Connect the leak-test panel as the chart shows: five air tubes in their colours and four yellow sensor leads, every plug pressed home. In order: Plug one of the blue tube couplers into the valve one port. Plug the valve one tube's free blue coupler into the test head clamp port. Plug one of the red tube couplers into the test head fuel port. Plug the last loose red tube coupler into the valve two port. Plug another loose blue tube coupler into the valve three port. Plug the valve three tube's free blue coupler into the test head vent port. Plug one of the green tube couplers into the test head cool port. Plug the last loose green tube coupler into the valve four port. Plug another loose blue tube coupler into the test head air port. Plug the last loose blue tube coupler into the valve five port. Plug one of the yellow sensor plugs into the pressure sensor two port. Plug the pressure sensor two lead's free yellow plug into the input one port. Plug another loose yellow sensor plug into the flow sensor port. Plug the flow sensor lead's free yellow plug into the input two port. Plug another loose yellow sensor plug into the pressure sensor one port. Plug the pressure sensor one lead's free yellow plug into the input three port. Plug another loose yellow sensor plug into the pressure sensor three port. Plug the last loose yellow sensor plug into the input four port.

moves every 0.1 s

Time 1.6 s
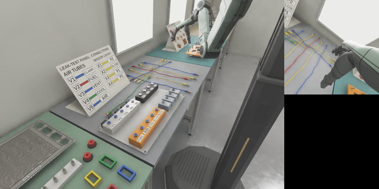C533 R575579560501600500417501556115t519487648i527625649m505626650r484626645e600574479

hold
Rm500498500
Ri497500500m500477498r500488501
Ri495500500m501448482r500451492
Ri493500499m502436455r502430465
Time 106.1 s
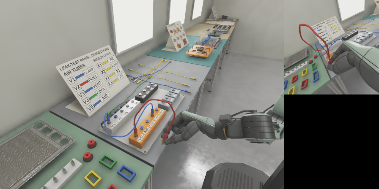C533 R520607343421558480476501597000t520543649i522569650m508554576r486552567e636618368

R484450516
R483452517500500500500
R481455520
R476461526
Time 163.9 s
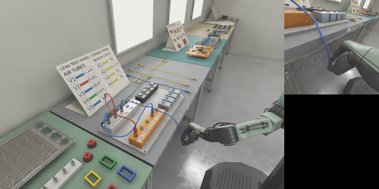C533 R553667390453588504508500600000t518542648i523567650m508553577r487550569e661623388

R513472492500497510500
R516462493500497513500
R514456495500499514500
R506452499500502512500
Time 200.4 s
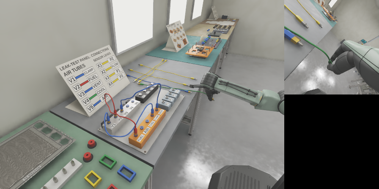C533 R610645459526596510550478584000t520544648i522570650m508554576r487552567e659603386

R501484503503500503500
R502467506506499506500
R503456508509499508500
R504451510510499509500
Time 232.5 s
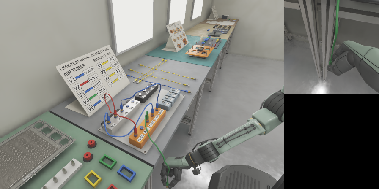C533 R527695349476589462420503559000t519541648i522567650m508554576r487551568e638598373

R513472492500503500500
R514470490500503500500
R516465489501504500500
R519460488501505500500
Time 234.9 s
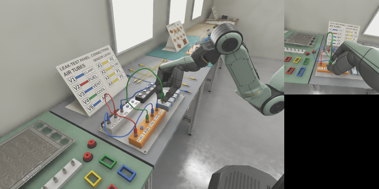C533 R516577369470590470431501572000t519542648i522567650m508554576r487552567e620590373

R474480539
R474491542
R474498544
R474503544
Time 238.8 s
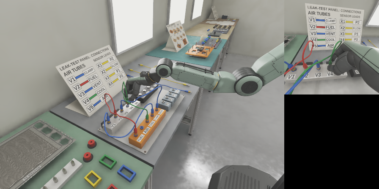C533 R480619418460587471441500581000t518542648i523567650m508554576r487552567e607581394

R500505500
R500505500
R501505500
R501507500
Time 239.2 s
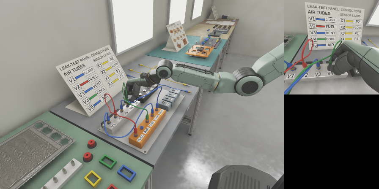C533 R480620418460587471441499581000t518542648i523567650m508554576r487552567e607581394

R500508500
R500507500
R500500500500500500500
hold
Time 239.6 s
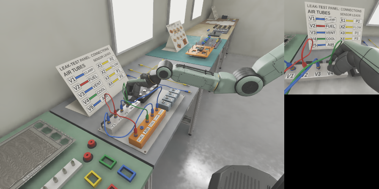C533 R480621418460587471441499581000t518542648i523567651m508554576r487552567e608581394

hold
hold
hold
hold
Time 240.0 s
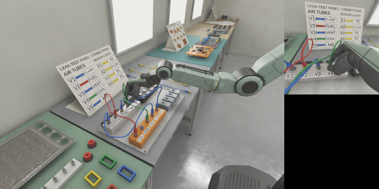C533 R480621418460587471441499581000t518542648i523567651m508554576r487552567e608581394

R500504500
R501507500
R501510500
R500512500
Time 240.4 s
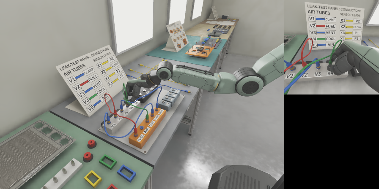C533 R480621418459586471441499581000t519542648i523567650m508554576r487552567e608581394

R500512500
hold
hold
R501505500
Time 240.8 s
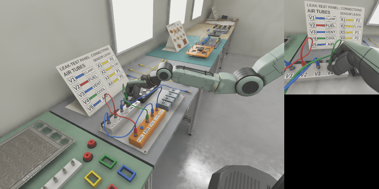C533 R480622418459587471441499581000t519542648i523567651m508554576r487552567e608581394

R501502500
R500500500
R500498499
hold
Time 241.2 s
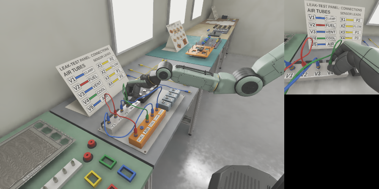C533 R480622418460587471441499581000t518542648i523567651m508554576r487552567e608581394

R500498500t504528490i504471487
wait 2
Rr500500501
Rt504519493i503479491m500500502r500499503
Rt502504498i500497497m500499509r500497507
R501499500t502494500i499510500m500499507r500499508
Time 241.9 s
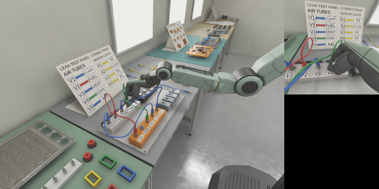C533 R479622418460587471441499581000t517542648i522568650m508553579r487550570e608581394

Rt502492500i499511499m499499510r500499507
Rt502492501i499510500r500499506
Rt501496500i500504500m500499504r500499504
Rt500499500m500500502
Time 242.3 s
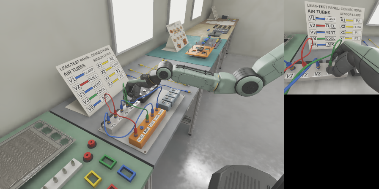C533 R480621418460587471441499581013t520534649i521579650m508552589r487548579e608581394

Rt500501500i500499500
hold
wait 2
R501498501
R504491503
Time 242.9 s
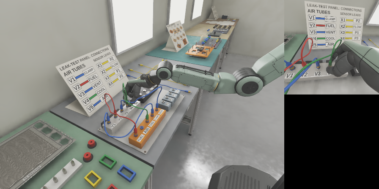C533 R480622418460587471441499581012t520535649i521578650m508552590r487549579e608581394

R508482505
R511472508500501499500
R514466510500502499500t500497500i499502500
R516459511500504499500t500496500i499503500
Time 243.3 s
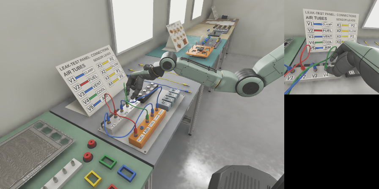C533 R485610422459587472443499582012t520534649i521578650m508552590r487549579e610583395

R518454512501506498500
R518450512501507497500
R517449513501508496500
R517449513501508496500
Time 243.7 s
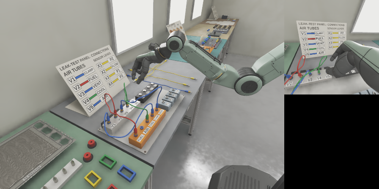C533 R493589427459589478452500588017t520531649i520581650m508552590r487549579e608581396

R519449513501508497500
R525454514501510498500
R532462516502512498500
R541477517503515499500
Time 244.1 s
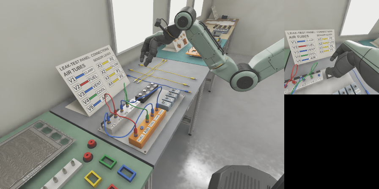C533 R502571433459590484464499593017t520531649i520581650m508552590r487549579e604577398

R547491518504517501500
R551502517504517502500
R552507516505517502500
R551508516505517501500
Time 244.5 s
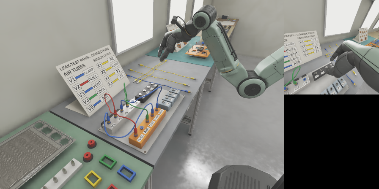C533 R526568441454589503491492599017t520531649i520581650m508552590r487549579e615586395

R550509516505518501500
R550510517505518501500
R550510516505518501500
R550511516506518500500
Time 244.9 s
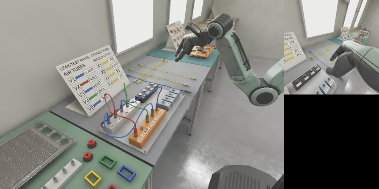C533 R549571449454586521518485597017t520531649i520581650m508552590r487549579e628594391

R548514515506518498500
R538525509505516493500
R526538503504512488500
R512547499502508484500
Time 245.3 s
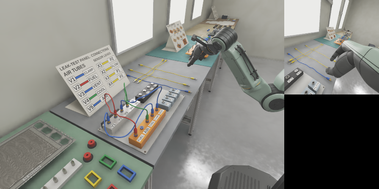C533 R566582453469588537537476590017t520531649i520581650m508552590r487549579e640598388

R503551498499505483500
R502550505494504485500
R506548513490504488500
R510544520487504491500
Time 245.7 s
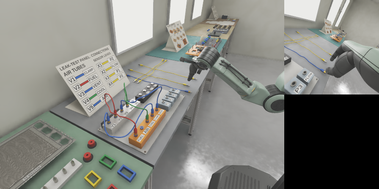C533 R569605455492595531538475589017t520531649i520581650m508552590r487549579e641599388

R511540522486505494500
R511537522487506495500
R510533520488505495500
R506524514491504497500
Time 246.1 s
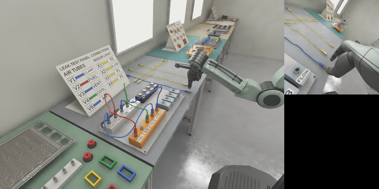C533 R575622464502599511543490589017t520531649i520581650m508552590r487549579e639597394

R504515509495503499500
R502507504498501499500
hold
hold
